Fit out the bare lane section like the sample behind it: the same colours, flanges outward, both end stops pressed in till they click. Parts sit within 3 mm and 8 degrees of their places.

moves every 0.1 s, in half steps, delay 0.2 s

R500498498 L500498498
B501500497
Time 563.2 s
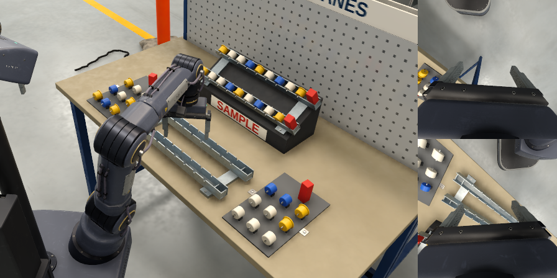C540 R495702492500600500400500504110e463647421 L340705546500600500400500504110e322650470

B504499489
R498500498 B508497477
L500500500 B512496465
B515495454
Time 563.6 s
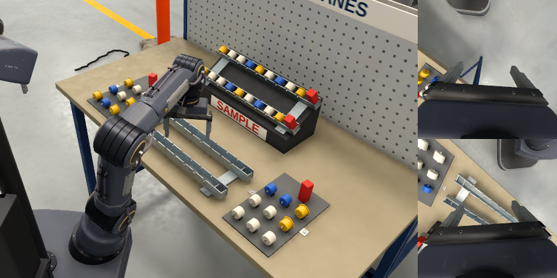C540 R498701490500600500400500507110e463647420 L344705549500600500400500507110e324650474

B519493444
B522492436
B523491430
B525490423
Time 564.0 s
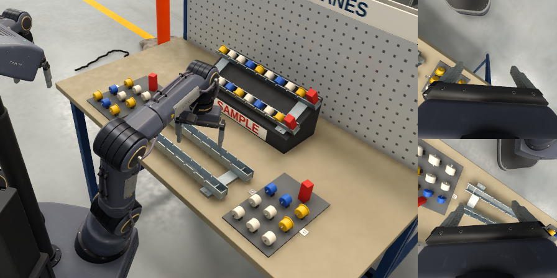C540 R511702479500600500403500525110e464647417 L371705565500600500403500524110e335650491

B526490420
B527490418
B528490416
B527490418
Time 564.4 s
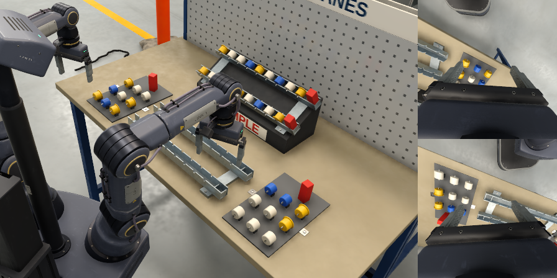C540 R524702462500600500411500546110e464647412 L407705577500600500411500546110e356650513

B526490422
B524491429
B522492436
B518493445
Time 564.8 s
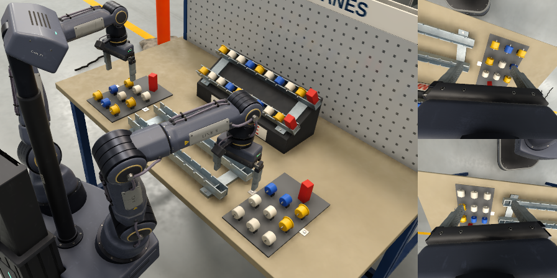C540 R533702443500600500424500564110e464647407 L444705581500600500423500564110e381650530

B515494454
B512496464
B508498477
B504499489
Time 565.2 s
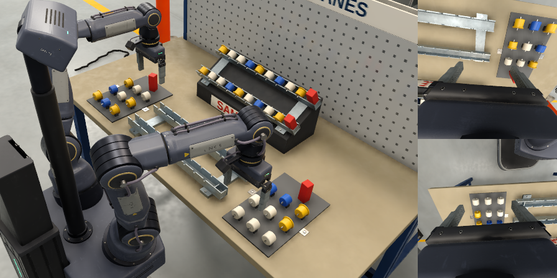C540 R536702431500600500432500573110e463647404 L465705579500600500432500573110e397650537

hold
hold
hold
hold
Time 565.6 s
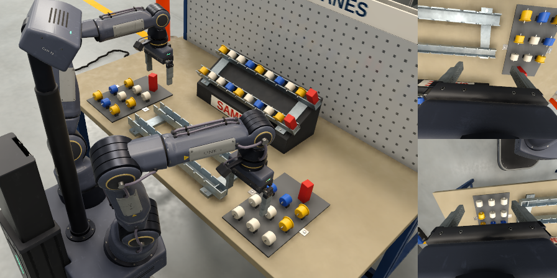C540 R536702430500600500433500574110e463647404 L467705579500600500433500574110e400650538

R508514501500500500460 L473512504500500500460
R518528503500500500460 L446528510500500500460
R526544504500500500460 L423538514500500500460
R532554505 L414544517
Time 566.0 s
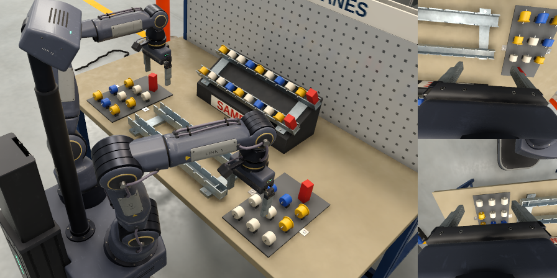C540 R538705431500600500433500574110e465647404 L462708580500600500433500574110e396649537

R536560506500500500460 L406546519
R538560506500500498462 L406546519500498500460
R538560506 L406546517500498500462
R536558506 L406548517
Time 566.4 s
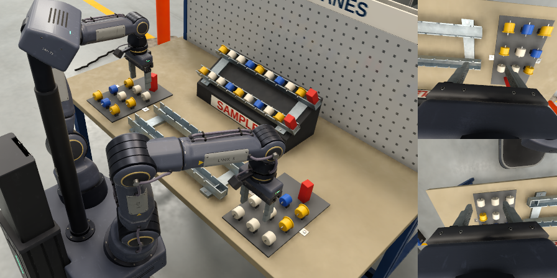C540 R546716432500600500433500574059e473647406 L444718584500600500432500574070e386648533

R536560506500498500500 L406548519
R536560506 L408548518
R532560505 L412548516
R528558504 L414550517
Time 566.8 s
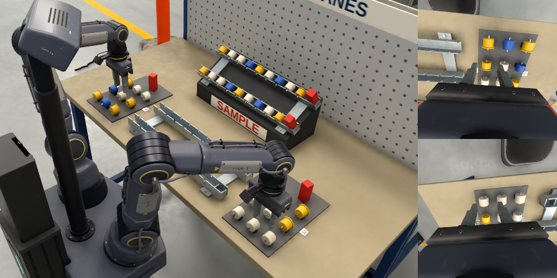C540 R553729433499600500432500573046e483648409 L425728589500600500432500573046e380648528

R518548501 L435552514
R508534499 L458548507
R500518498 L482528501
L494508499
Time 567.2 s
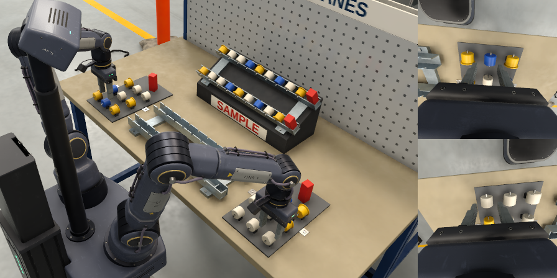C540 R558740434500600500432500573046e490649411 L411739592500600500432500573046e379648528

hold
hold
hold
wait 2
R498498498
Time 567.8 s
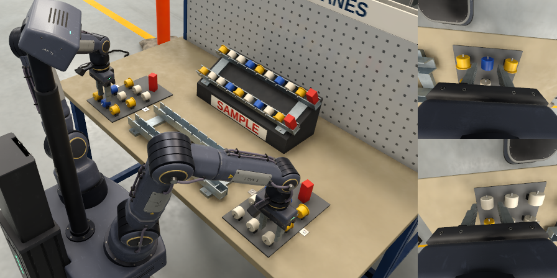C540 R558740434500600500432500573046e490649411 L411740592500600500432500573046e379648528

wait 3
R498512500 L498516500
R498528498 L500532500
R500538498 L500540500
R500534500 L498534500
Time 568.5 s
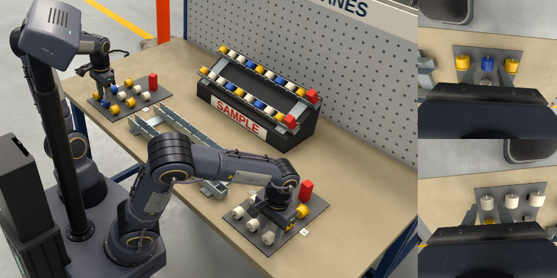C540 R557743434500600500432500573046e491649411 L411743592500600500432500573046e380648530

R498522500 L498522500
L498506500
L498500498
R498498498500500500460 L498498498500500500460
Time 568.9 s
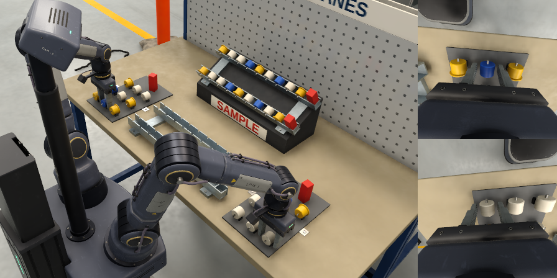C540 R558748434500600500432500573046e494650412 L411748592500600500432500573046e382649532

R498498498500500500460 L498498498500500500460
R498498500500500500460 L498498500500500498460
hold
L498500500500500500460
R498500498500500500465 L498500500500500500490
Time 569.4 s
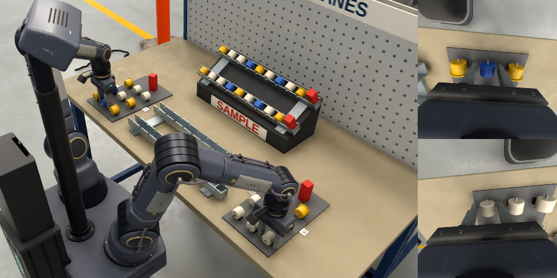C540 R558748434500600500432500573035e494650412 L411748592500600500432501573032e382649532

R498494498 L498494498500500500490
R498466500 L498468498500500500490
R495436505 L505438495
R477426527 L524426476
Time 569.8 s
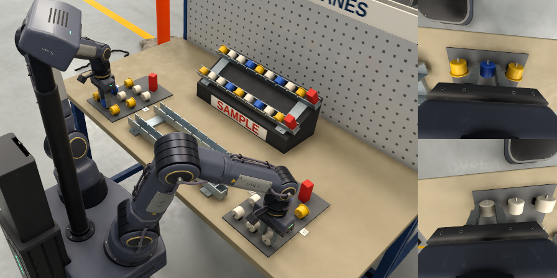C540 R557747434499600499432500573031e493650411 L411747592500600500432500573031e381648531

R455440552 L548440453
R438462571 L569462436
R430482580 L578482427500500500500
R426496585 L581494422
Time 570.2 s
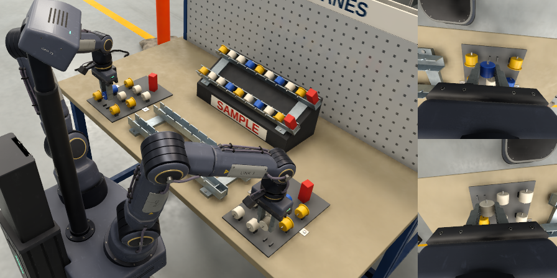C540 R550733443500600499432501574031e485648409 L420734584500600500432500573031e376648525

R424500585 L581500422
R424500585 L579500422
R426500585502500500500 L577500423
R423500587 L579498422
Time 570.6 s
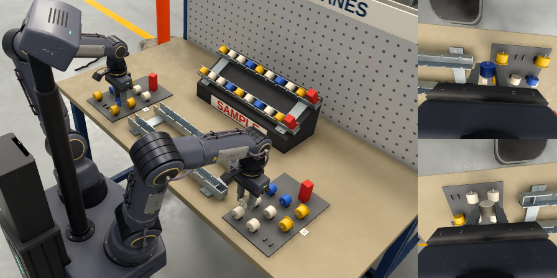C540 R535733461500600499432501574031e483648409 L436733568500600501432499573031e376648525

R425500587 L581498422
R428500586 L581500422
R428500584 L579500424
R425502587 L581502422
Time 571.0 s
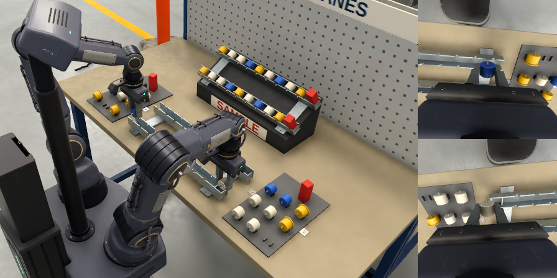C540 R520733479500600499432501574031e489648412 L453733552500600501432499573031e383648529

R430508582 L578506427
R445518562 L562518443
R463526543 L541526460
R481520519 L517520480
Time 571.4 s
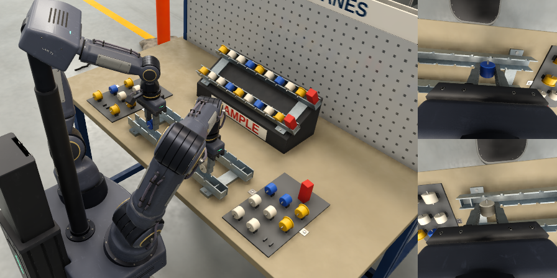C540 R507735495500600499432501573031e497649423 L468735537499600500432499573031e396648534

L505508493
hold
hold
hold
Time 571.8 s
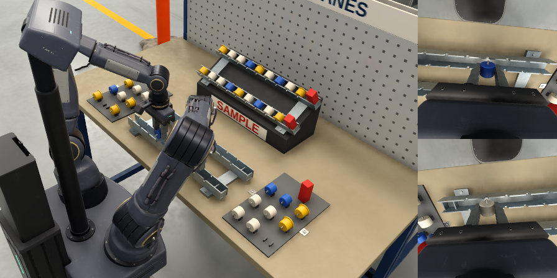C540 R504738498500600500432500573031e499650426 L471738535500600500432500573031e399648535

hold
R500500500
hold
R500500498
hold
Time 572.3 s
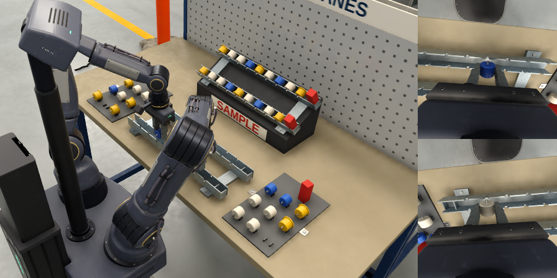C540 R505738498500600500432500573031e499650426 L471738535500600500432500573031e399648535

hold
hold
R500510500 L498512498
R500524500e515506508 L498526498
R500534498e518508511 L498536498
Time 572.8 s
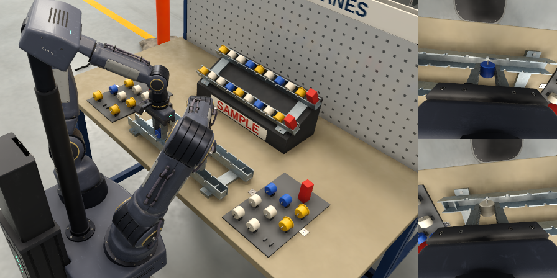C540 R505739498500600500432500573031e499650426 L471739535500600500432500573031e399648535

R498532498500500500514 L500534498500500500515
R498520498500500500508 L500520498500500500508
L498506498
hold
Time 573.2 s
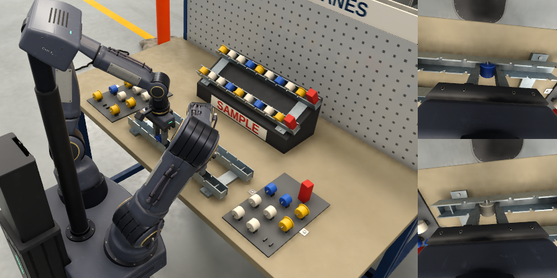C540 R505745498500600500432500573031e502651428 L471745535500600500432500573031e402649536

hold
hold
R498494500 L498494500
R498470500 L498468500
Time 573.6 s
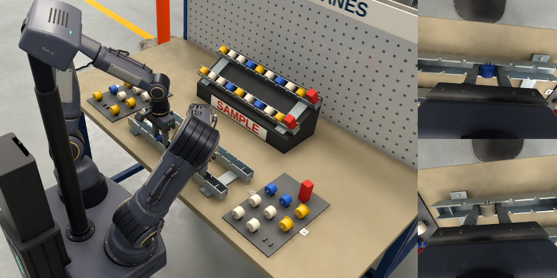C540 R505745498500600500432500573039e502651428 L471745535500600500432500573039e402649536

R503446496 L495444505500500500507
R531448485 L474446534
R563466474500500500507 L451468567
R584484467 L440486586
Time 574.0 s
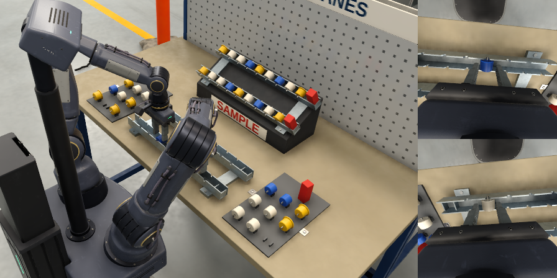C540 R509736496500600500432500573039e499650424 L468736539500600500432500574039e397648534

R589494464 L437494589
R593498464 L437498589
R595498465 L437500589
R593500464 L437500589
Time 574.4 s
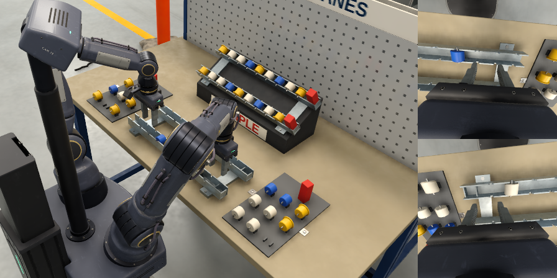C540 R526735490499600500432500573046e499651421 L457735556500600500432500573046e387648533

R593500462500500498500 L437500589
R595500463 L437500589
R595498463 L437500589
R591500464 L439500589
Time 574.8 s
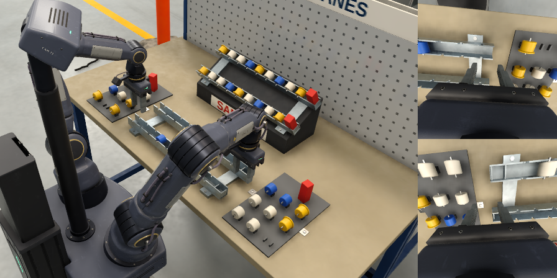C540 R545735482500600500432500573046e503652420 L444735575500600499432500573046e385648532

R593502464 L436500593
R591504464 L437502591
R589508466 L437506587
R565518474 L453520565
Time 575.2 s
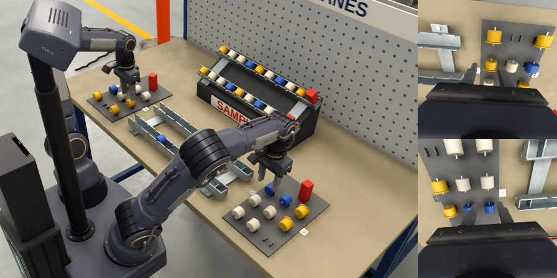C540 R567735474500600500432500573046e510656422 L430736596500600499432500573046e387650536

R541528482 L469528544
R517520493 L485522520
R505508497
hold
